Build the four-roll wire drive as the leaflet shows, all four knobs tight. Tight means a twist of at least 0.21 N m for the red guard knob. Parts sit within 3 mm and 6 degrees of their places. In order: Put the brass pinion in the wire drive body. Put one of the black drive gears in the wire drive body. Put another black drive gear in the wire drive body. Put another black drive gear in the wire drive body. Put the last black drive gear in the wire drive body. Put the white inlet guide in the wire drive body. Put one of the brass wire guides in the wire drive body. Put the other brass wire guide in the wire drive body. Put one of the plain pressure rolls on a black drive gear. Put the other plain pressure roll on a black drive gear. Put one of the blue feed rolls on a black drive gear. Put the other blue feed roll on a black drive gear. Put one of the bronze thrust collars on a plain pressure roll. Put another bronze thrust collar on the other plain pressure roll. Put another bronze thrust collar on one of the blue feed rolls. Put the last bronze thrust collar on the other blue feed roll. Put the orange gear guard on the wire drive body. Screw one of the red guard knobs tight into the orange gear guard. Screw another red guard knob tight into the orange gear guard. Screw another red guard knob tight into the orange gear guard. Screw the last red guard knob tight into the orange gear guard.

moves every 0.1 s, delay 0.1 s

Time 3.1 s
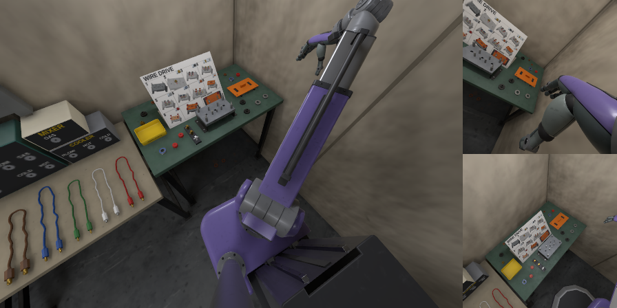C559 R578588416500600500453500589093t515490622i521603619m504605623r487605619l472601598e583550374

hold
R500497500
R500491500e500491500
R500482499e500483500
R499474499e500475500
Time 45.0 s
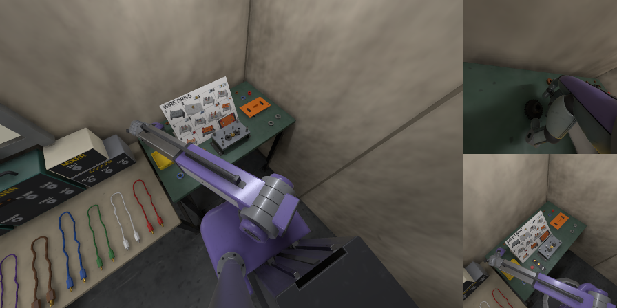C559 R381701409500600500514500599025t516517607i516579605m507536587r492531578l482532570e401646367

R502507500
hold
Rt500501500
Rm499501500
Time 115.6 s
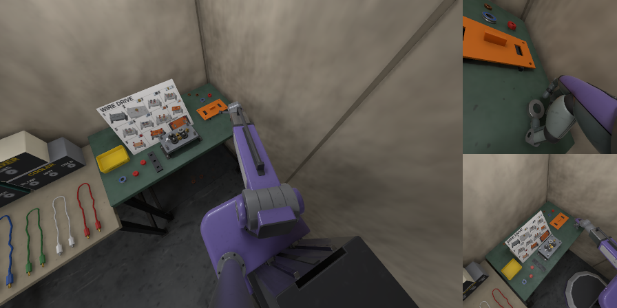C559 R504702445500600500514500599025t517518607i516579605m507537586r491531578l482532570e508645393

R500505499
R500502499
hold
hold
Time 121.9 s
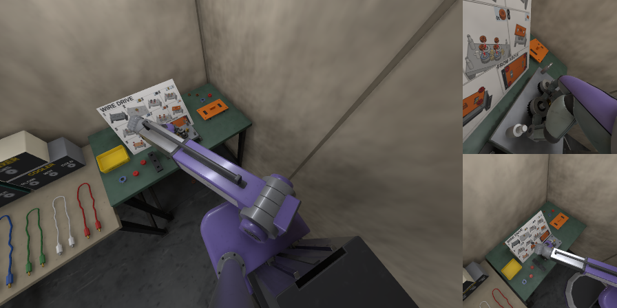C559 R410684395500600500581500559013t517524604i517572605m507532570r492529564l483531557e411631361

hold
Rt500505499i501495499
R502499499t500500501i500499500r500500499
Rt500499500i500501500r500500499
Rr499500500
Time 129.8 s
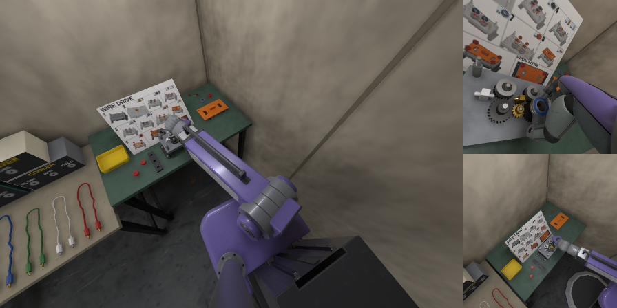C559 R430679397500600500488500599014t517524605i517572605m507533570r492528564l483531557e454625352

R501505500
R501505499
R501505499
R501505500
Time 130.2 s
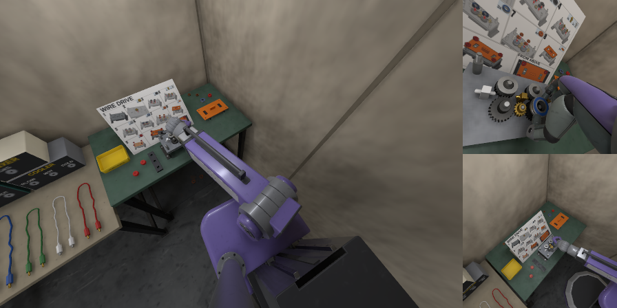C559 R430681397500600500488500599014t517524605i517572605m507533570r492528564l483531557e454627352

R501505500
R501505500
R501506500
R501505500
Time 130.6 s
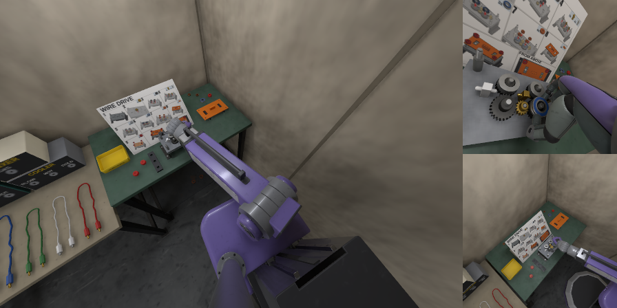C559 R429683397500600500488500599013t517523605i517571604m507533570r492528564l483531557e454629352

R501499500
R500498500
hold
hold
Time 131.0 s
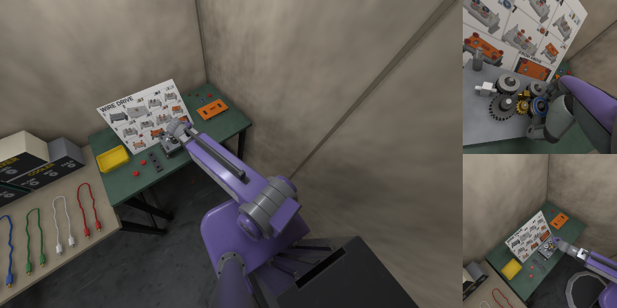C559 R430683397500600500488500599013t517523605i517571604m507533570r492528564l483531557e454629352

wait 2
Rt499508497i501493498l501500500
R500498500t500503499i501498499r500500499l501500500
Rt500499500i500501500r500500501l500500501
Rr500500501l500500501
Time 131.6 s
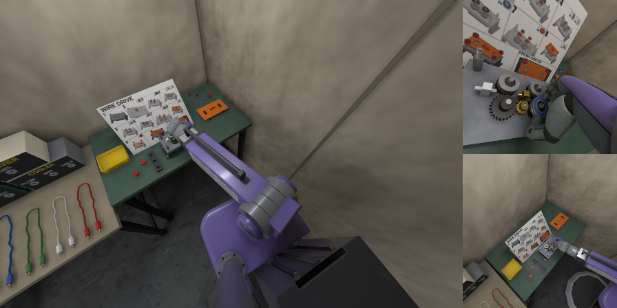C559 R430683397500600500488500599015t517523605i517572604m507533570r492528565l483531557e454629352

R500498500t500499500i500501500r500500499
R501496501t500499500i500501500r500500499
R501487502t500497501i500503500
R504479506t499495502i499506500m500500505r500500503l500500503
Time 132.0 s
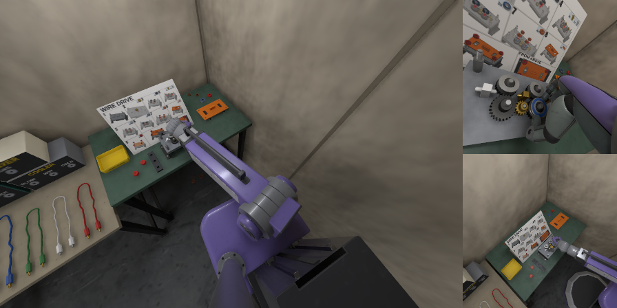C559 R430681397500600500488500599017t517521605i517574604m507533570r493528565l483531557e454627352

R514476522m500501511r500500505l500500505
R525480540m500502511r499502508l499501509
R531488553i500501501m500503509r499501506l499501506
R534498557m500502507
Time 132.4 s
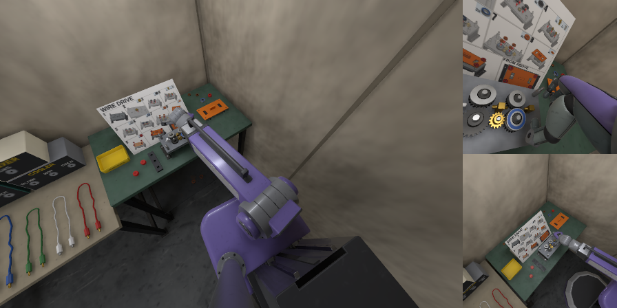C559 R437674410500600500488500599025t516517607i516579605m507534582r492529573l482531565e460621363

R535510558t500501499m500502505r500501503l500501502
R534520557r500502504l500501505
R533526556
R533527555
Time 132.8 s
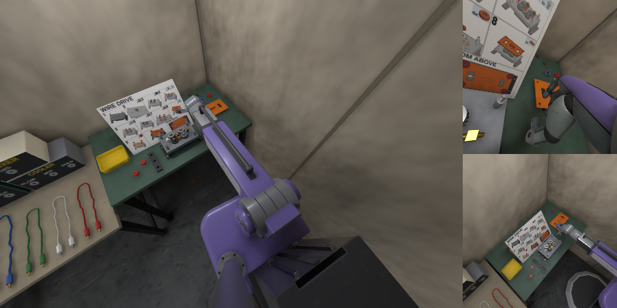C559 R450680432500600499488501599025t516518606i516579605m507536586r492531577l482532569e469627384

R531525551
R527522545
R520516534
R514511522
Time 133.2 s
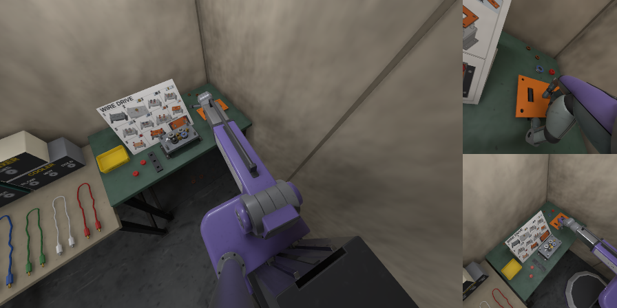C559 R460689450500600499488501599025t516518606i516579605m507536587r492531578l482533570e476634400

R508506510
hold
hold
hold
R500499500
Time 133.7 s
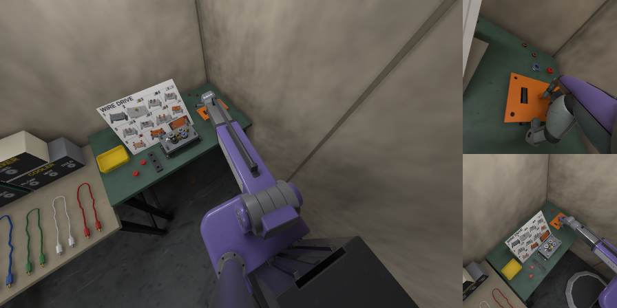C559 R462690453500600500488500599025t516518606i516579605m507536587r492531578l482533570e478636403

hold
R500499500
hold
R500499499
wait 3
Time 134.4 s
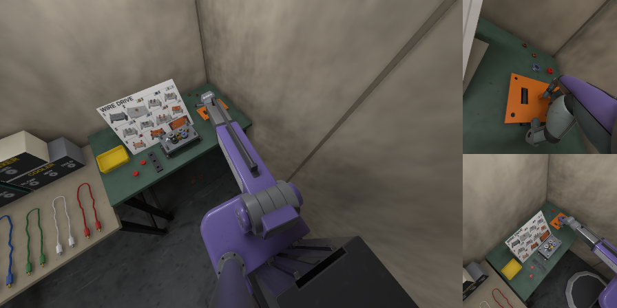C559 R461690453500600500488500599025t516518606i516579605m507536587r492531578l482533570e478636403

B503500500
B512499500
B525498500
B537497500
B546496500
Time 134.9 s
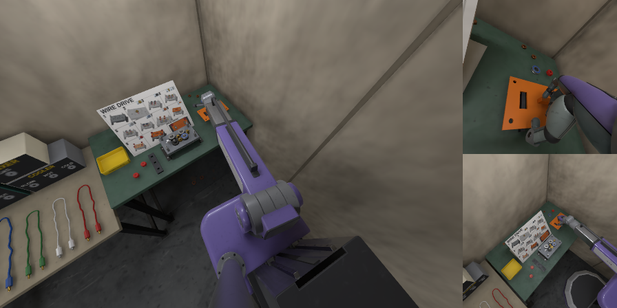C559 R461690453500600500488500599025t516518606i516579605m507536587r492531578l482533570e477636403

B552496500
B554496500
B553495500
B548496500
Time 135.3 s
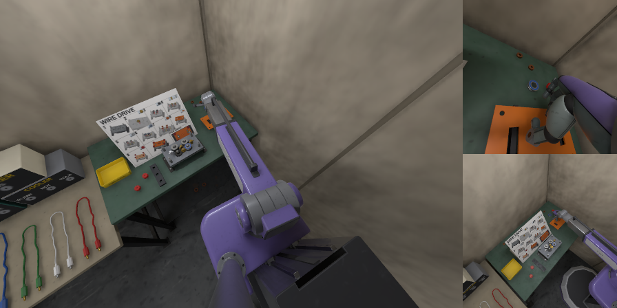C559 R461690453500600500488500599025t516518606i516579605m507536587r492531578l482533570e477636405

B540497500
B528498500
B515498500
hold
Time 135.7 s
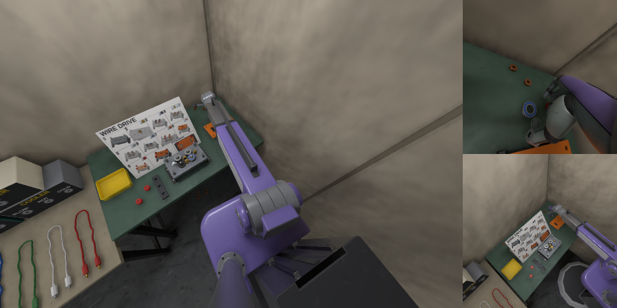C559 R462691452501600500488500599025t516518606i516579605m507536587r492531578l482533570e478636402

hold
hold
hold
hold
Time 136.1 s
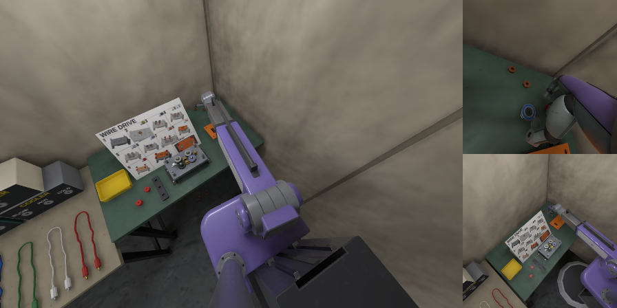C559 R461690453500600500488500599025t516518606i516579605m507536587r492531578l482533570e478636403

hold
R501500500
R501508501
R502517502
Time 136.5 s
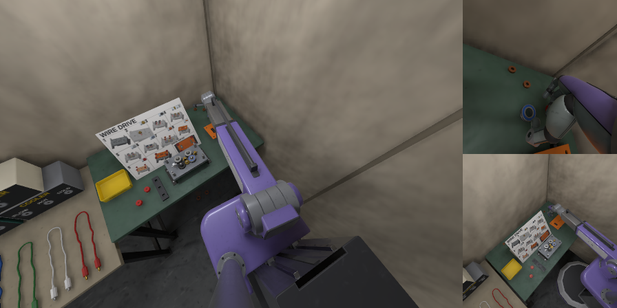C559 R461692453500600500488500599025t516518606i516579605m507536587r492531578l482533570e477637403

R502525501
R502527500
R501523499
R501517499
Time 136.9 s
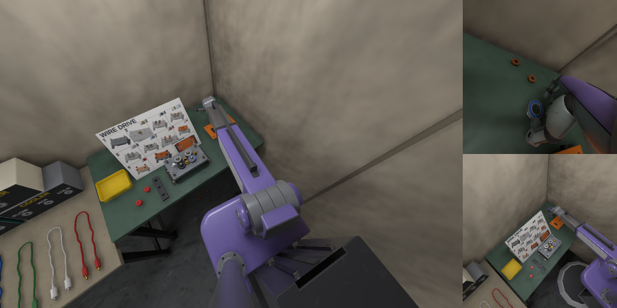C559 R462702454500600500488500599025t516518606i516579605m507536587r492531578l482533570e478645404

hold
R501503499
hold
hold
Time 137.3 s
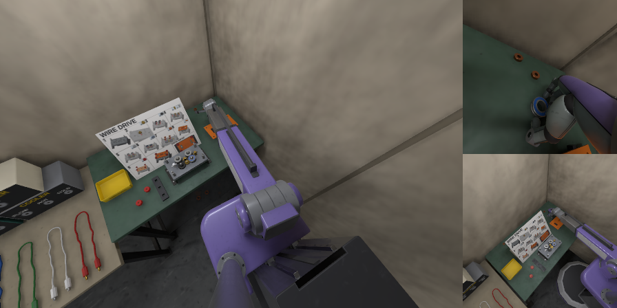C559 R462704454500600500488500599025t516518606i516579605m507536587r492531578l482533570e478647404

hold
Rt500503499i500497500
Rt500504498i500495500
Rt500504498i500495500
Rt501504499i501495500
Rt501505500i501495500
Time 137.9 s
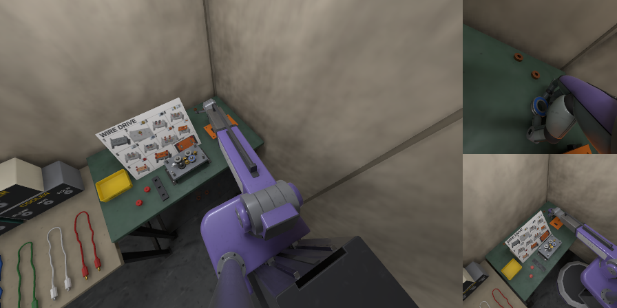C559 R462704454500600500488500599018t517522604i517574606m507536587r492531578l482533570e478647404

Rt500501500i500499500
Rt500504499i500496498m500499499r500500499l501500500
Rt500507497i501492496m500498496r500499496l501499497
Rt501510497i502489496l502499496
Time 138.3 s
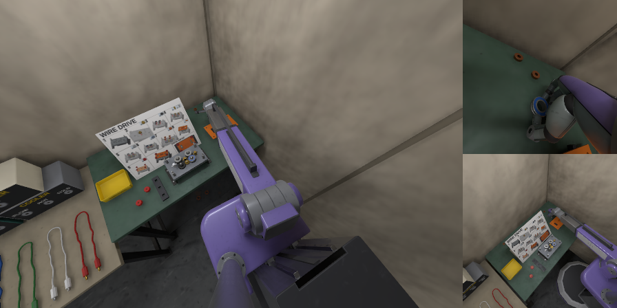C559 R462704454500600500488500599015t517524604i517572605m507535584r492531576l482532568e478647404

Rm500498496r500499496
Rt501510497m500498496r500499496l502500496
Rm500498496r500499496l501499496
Rm500499496r500499496l501499496
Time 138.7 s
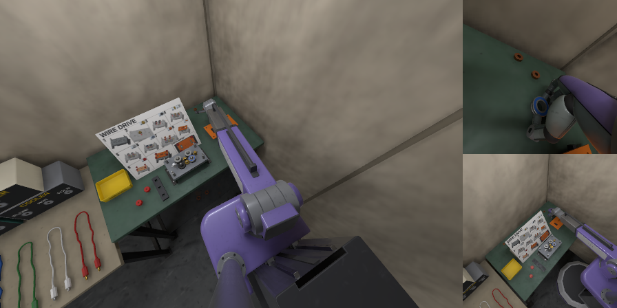C559 R462704454500600500488500599014t517524604i517572605m507533580r492530572l483531563e478647404

Rm500499496r500499496l500499496
Rm500499496r500499496
R501497499m500499496r500499496l500500497
R501490497m500500496r500499496
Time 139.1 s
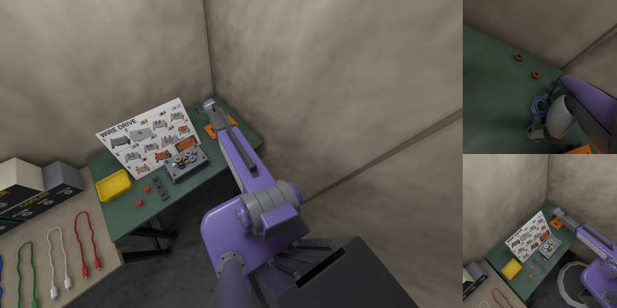C559 R462703453500600500488500599013t517524605i517572605m507532574r492528567l483530558e478647404

R503482492500501501500
R507477478500503501500
R511476464500504500500t500511496m500500497r500501498l501501499
R511475452500507500500
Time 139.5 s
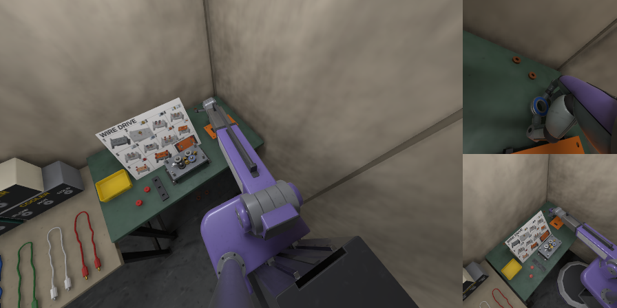C559 R464696446500600500491500600013t517524605i517572605m507532572r492528565l483531557e480641396

R509476445500511500500
R504475439500517500500r499500498
R498473436499523500500
R492472435499528500500
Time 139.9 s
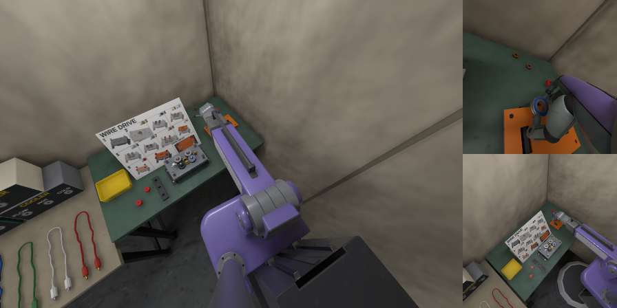C559 R466687424499600501512500599013t517524605i517572605m507532570r492529564l483531556e478632374

R487473436499531500500
R482473436499531499500
R479473437499530499500
R475475437499529499500
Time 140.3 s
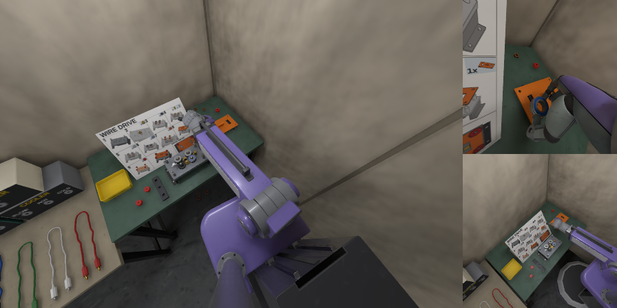C559 R459676399499600501550499586013t517524605i517572605m507532570r492528564l483531556e465624354

R472480439499526500500
R468488438498524500500
R467496438498522500500
R467503438498521500500
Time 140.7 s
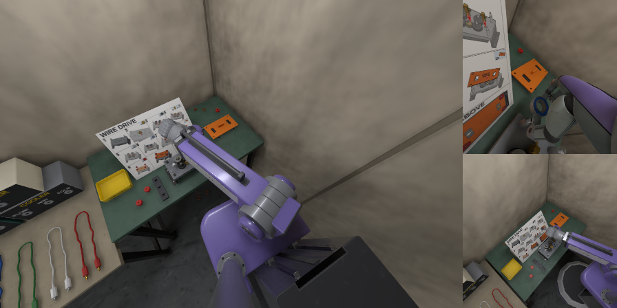C559 R448671375499600501576500565013t517524605i517572605m507532570r492528564l483531556e450619339

R468508438499520500500
R470511442498519500500
R474510449498517500500
R480509462498513500500
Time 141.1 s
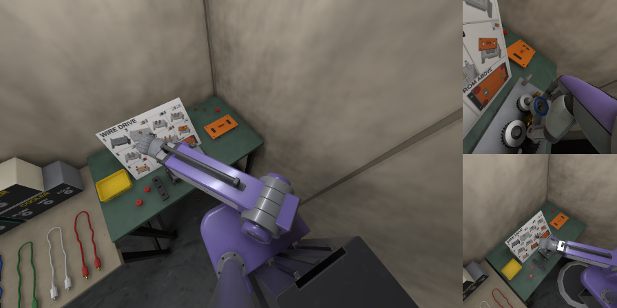C559 R436675351500600501591500542013t517524605i517572605m507532570r492528564l483531556e436622326

R487508474498509500500
R493505487
R497501495499502500500
hold
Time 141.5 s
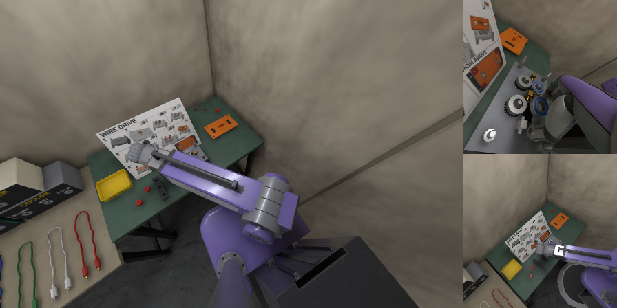C559 R433677346500600500593500537013t517524605i517572605m507532570r492528564l483531556e431624322

hold
hold
R501501500499500501500
R502503499
R503504499
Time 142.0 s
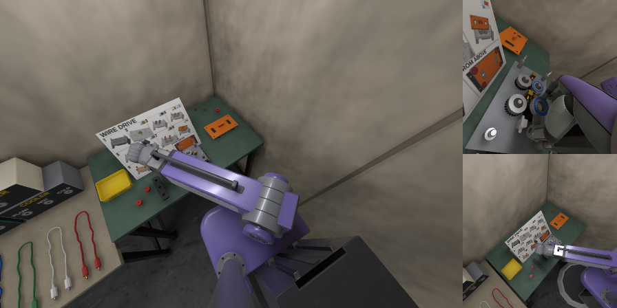C559 R433677346500600500593500536013t517524605i517572605m507532570r492528564l483531556e432625322

R502505499
R501505500
R501506500
R501505500
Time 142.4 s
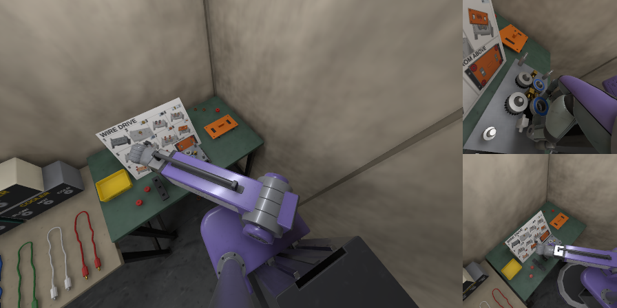C559 R433680346500600499593501536013t517524605i517572605m507532570r492528564l483531556e432626322

R501505500
R501505500
R501505501
R501505500
